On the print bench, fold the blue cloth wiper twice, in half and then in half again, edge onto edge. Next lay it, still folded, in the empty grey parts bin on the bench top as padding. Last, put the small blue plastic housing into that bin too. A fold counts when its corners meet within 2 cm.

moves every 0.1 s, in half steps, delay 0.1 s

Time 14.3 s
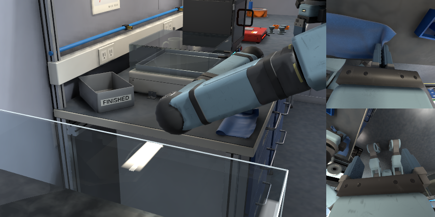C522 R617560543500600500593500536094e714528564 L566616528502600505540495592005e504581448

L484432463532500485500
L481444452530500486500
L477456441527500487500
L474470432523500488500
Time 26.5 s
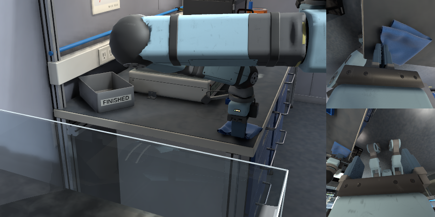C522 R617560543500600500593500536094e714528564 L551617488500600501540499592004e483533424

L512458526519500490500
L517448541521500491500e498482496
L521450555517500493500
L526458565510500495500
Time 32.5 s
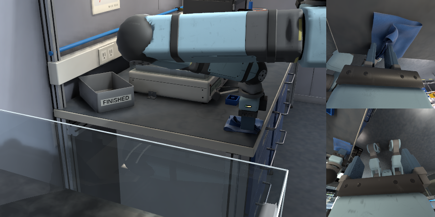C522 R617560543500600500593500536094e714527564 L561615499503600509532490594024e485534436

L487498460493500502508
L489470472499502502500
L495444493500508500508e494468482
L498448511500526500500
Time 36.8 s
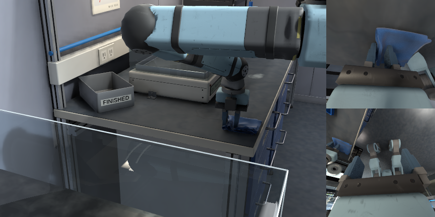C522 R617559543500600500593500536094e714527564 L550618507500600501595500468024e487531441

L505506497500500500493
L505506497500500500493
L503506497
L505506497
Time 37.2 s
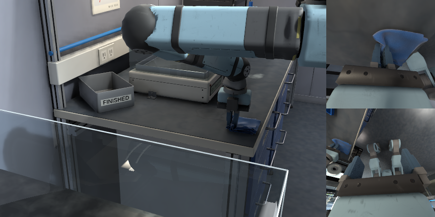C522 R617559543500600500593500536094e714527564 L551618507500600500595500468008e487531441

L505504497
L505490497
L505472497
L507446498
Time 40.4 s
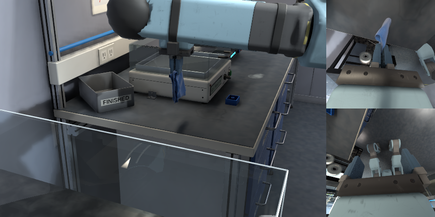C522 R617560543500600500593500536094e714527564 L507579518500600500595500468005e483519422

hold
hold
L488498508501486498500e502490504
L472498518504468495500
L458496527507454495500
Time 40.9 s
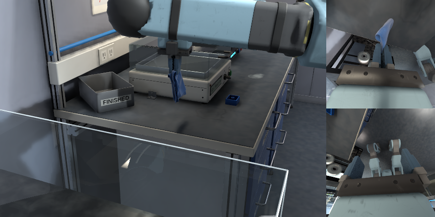C522 R617560543500600500593500536094e714527564 L505579520501600501597500476005e483518422

L448498532508446494500
L444498534508442494500
L444496534508440494500
L446496535508440494500e503498515
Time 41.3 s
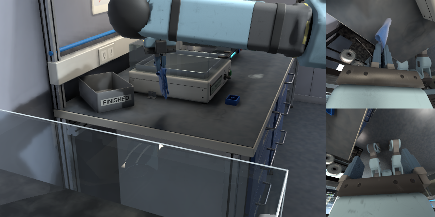C522 R617560543500600500593500536094e714527564 L493578527504600507598495518005e483519424

L444496534508440494495e503496515
L444496534510440495500e503498518
L443496535510440495500
L443496535508442494500
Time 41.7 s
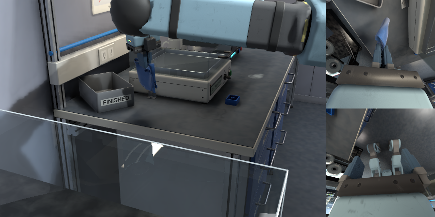C522 R617560543500600500593500536094e714527564 L481577534503599515579488560004e484519427

L444496534508440494500
L444498534507440495500
L443496533508440497500e508496528
L444496534510440495500e508496533
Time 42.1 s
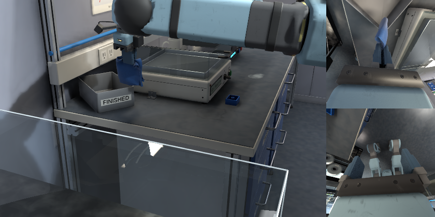C522 R617560543500600500593500536094e714527564 L468577542499598522543481588004e485520433

L443494533508442494500e511496533
L443496533508442494500
L442496534510440495500
L442498534508440497500
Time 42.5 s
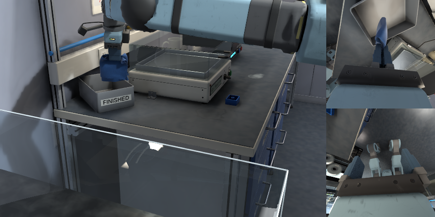C522 R617560543500600500593500536094e714527564 L455576550493596526498474596004e487519441

L444500534507442495500
L447516534507448495500
L453536533505456497500
L469542526504474498500
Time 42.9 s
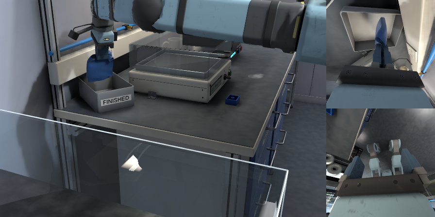C522 R617559543500600500593500536094e714527564 L444577556487595527461470587004e492522453

L487536515
L495520506
hold
hold
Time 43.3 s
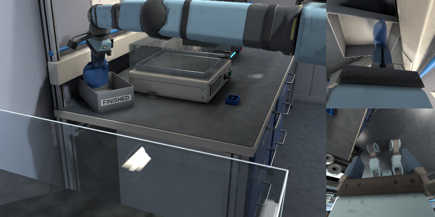C522 R617560543500600500593500535094e714527564 L439584560485595527451469582004e496528461

hold
hold
hold
L505514507502502494500
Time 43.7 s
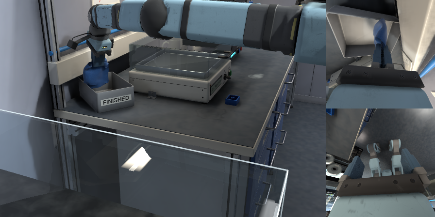C522 R617560543500600500593500535094e714527564 L439584560485595527452469582004e496528461

L508532512505504491500
L507552514505502491500e514526520
L505562507504502493500
L511560494497502495500
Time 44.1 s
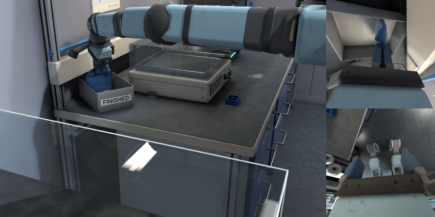C522 R617560543500600500593500536094e714527564 L441593562491595530451470582004e498532464

L514554478487502494500
L516544466480500496500
L519538463477500496500
L520538462476500495500
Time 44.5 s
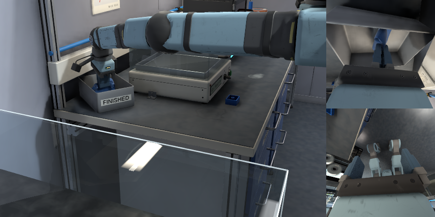C522 R617560543500600500593500536094e714527564 L444603558494597522451478585004e499537465

L520536464477500493500
L519532469478500495500
L514524475483500496500
L507512485490500496500
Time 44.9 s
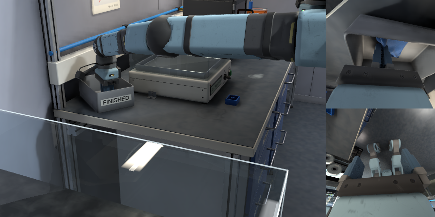C522 R617560543500600500593500536094e714527564 L448612549499600503451497587004e499540465

hold
hold
L501500498500502500510
L504500495500502500518
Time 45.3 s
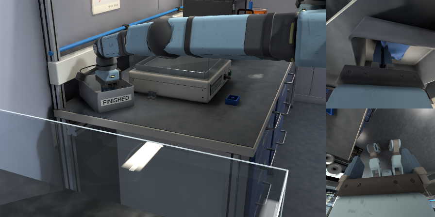C522 R617560543500600500593500536094e714527564 L449612548500600500451500587004e499540466

L504498493
L505494491500500500505
L504478495e489478491
L500460500500500500506
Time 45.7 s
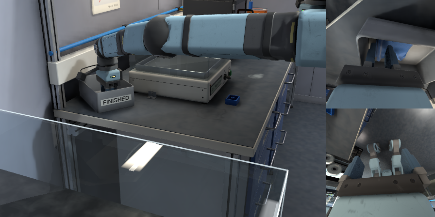C522 R617560543500600500593500536094e714527564 L450612547500600500452500588025e497539463

L496442505
L495428509500498500514
L494418513
L493414515500500500505
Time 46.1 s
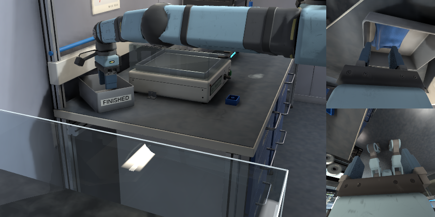C522 R617560543500600500593500536094e714527564 L449597548500600500451500587045e496532462

L494432513
L496458507e508478512
L496480505
hold
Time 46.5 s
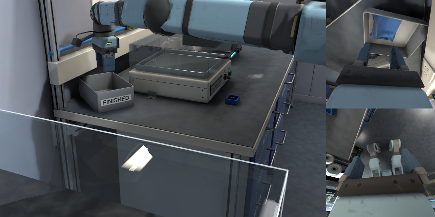C522 R617560543500600500593500536094e714528564 L448584550500600500451499587050e498526464

hold
hold
L502500501502516501496
L503502505504536501490
L503502508507550504500
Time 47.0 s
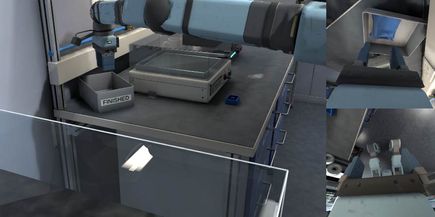C522 R617560543500600500593500536094e714528564 L448584551499600501456499590050e498526464

L502502510509562505494
L502500510509566505500
L504502511512566505494e491498489
L504502511512566505500
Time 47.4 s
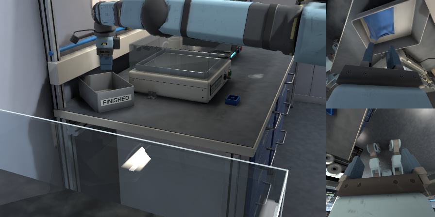C522 R617560543500600500593500536094e714528564 L448584553498600508500492600034e496527461

L505502510509564505494
L505502510509566505500
L504502511509566505494
L505504510509566505500
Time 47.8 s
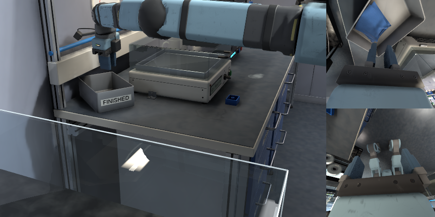C522 R617560543500600500593500536094e714528564 L449585555500599515543486589022e495528459

L508508512510564504497e502506504
L508530515507548504500
L507550519506532502500
L507552517503518500500
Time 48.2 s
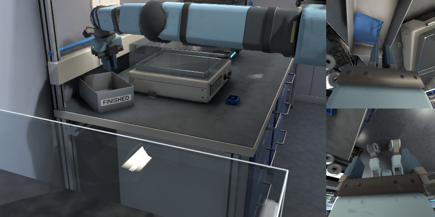C522 R617559543500600500593500535094e714528564 L451588558506598521582483554013e496530461

L504540511
L502518504
hold
L500498500
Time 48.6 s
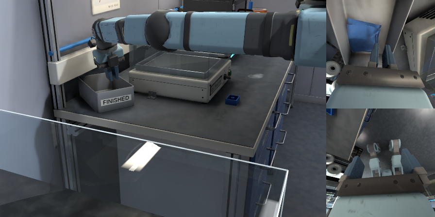C522 R617560543500600500593500536094e714528564 L452597560508597522586482547013e498536465

hold
L500504500
L501516498
L501532498
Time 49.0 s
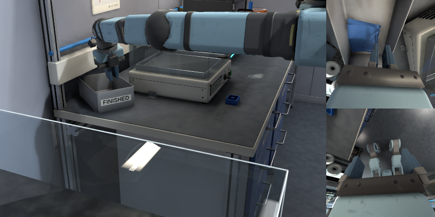C522 R617560543500600500593500535094e714528564 L452597561508597522586482548013e498536465

L504554498
L506568500
L503558500
L503540497
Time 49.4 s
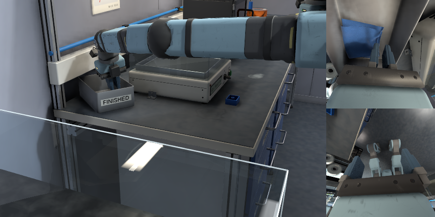C522 R617560543500600500593500535094e714528564 L453608560508597522586482548013e500542466

L504522493
L505510488
L507504485e483486477
L509500487e484482473
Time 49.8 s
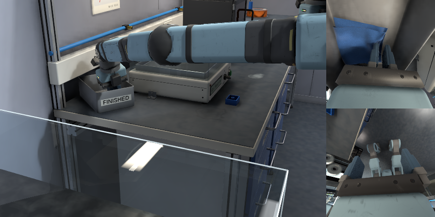C522 R617560543500600500593500536094e714528564 L453613559508597522586482548013e499545465

L508498488e486492477
L505498491
L500488497
L499474502
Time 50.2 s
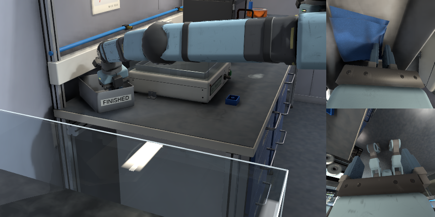C522 R617560543500600500593500536094e714528564 L455614556507597522586483548013e496542460

L495456503
L489438506
L481426510
L478424510
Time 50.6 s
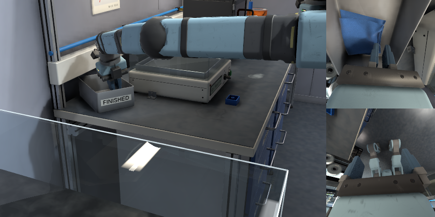C522 R617560543500600500593500536094e714528564 L454606557507597522586483548013e495538460

L485440508
L492462506
L495482503e505484507
Le502492504
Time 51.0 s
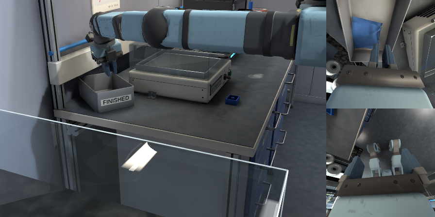C522 R617560543500600500593500536094e714528564 L450591559508597522586482548013e497534463

hold
hold
L503514500
L506532502
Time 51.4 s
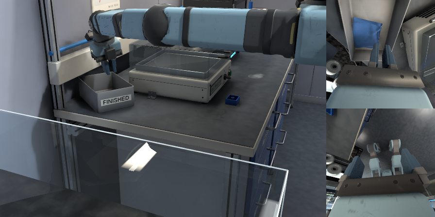C522 R617560543500600500593500536094e714527564 L450590559508597522586483548013e497533463

L512560505
L517580504
L516578503
L511564502
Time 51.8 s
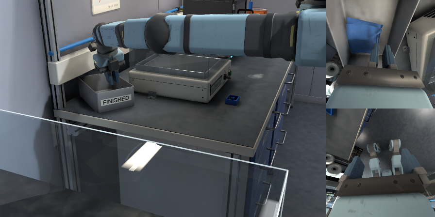C522 R617560543500600500593500536094e714527564 L453602559508597522586483548013e498539464

L507548501e509518511
L504534498
L504516493499500502500
L506506487497500500500
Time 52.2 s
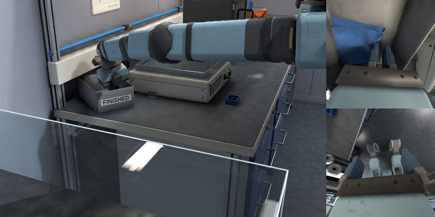C522 R617560543500600500593500536094e714527564 L454613560508597522586483548013e500544466

L507500485497500497500
L507500485497500497500
L508500488
L505500491498500499500
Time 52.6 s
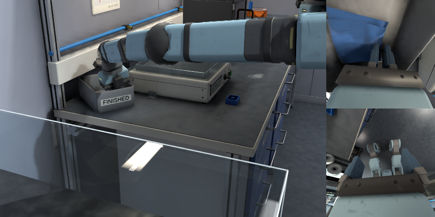C522 R617560543500600500593500536094e714527564 L456615557508598520586483548013e498543462

hold
hold
L500488500
L499472502
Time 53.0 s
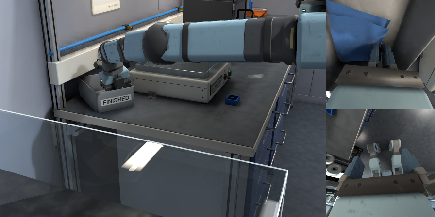C522 R617560543500600500593500536094e714527564 L457615555509598519586483548013e497543461

L495454503
L489440506502500501500
L478424510503500503500
L471418512503500503500
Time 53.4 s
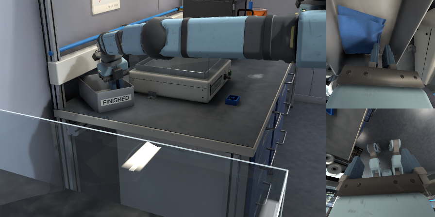C522 R617560543500600500593500536094e714527564 L455605556508598520586483548013e496539460

L477434512e509470521
L487458510502500501500
L493482505
L496496502
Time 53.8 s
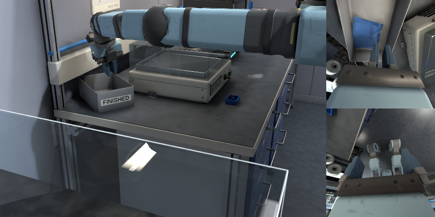C522 R617559543500600500593500536094e714527564 L451592559507597521586483548013e497533463

hold
L500500500
L500500500501496498500
L498500506505484497500
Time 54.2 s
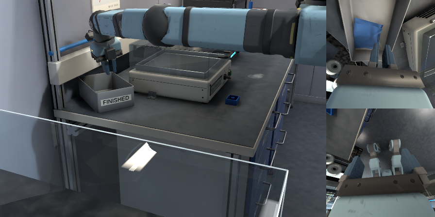C522 R617560543500600500593500536094e714527564 L450590559507597522586483548013e497533463

L495500512510470495500
L494500519514458493500
L493500523517448493500
L492498525518446492500
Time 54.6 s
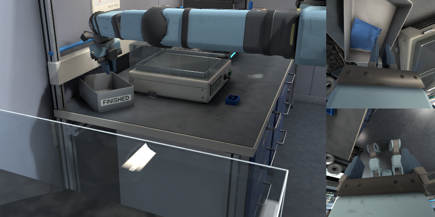C522 R617560543500600500593500536094e714527564 L449590561505595530574477564013e496533461

L490498523518446492500e495494488
L489500522518444492500e494492495
L490504523518446492487
L491522526517452493500
